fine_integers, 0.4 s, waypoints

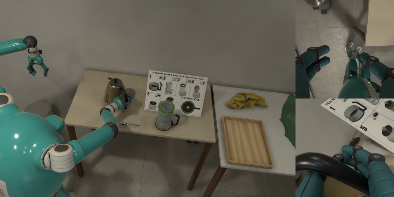R 722 -46 133, 100 -6 -2, -6 -78 -62, 0, tips 0 4 141, 12 3 144, -12 5 144. L 338 385 329, -1 -1 -100, 46 -89 0, 55, tips 0 37 146, 12 -36 147, -12 -35 146. Base. Camera -279 -866 1469, 57 38 -72, 62 -78 7
72190,-4610,13296,-18622,7037,-18530,0,0,404,14076,1152,263,14394,-1151,502,14356,33787,38460,32886,30453,7410,-266,5526,0,3681,14564,1151,-3571,14685,-1152,-3539,14633,0,0,0

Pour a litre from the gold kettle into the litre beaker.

72184,-4598,13039,-18614,7116,-18440,0,0,2200,12834,1152,-1382,13483,-1151,-987,13567,33759,38460,32947,30449,7410,-247,5479,0,3659,14562,1151,-3527,14698,-1152,-3548,14626,2,-4,0
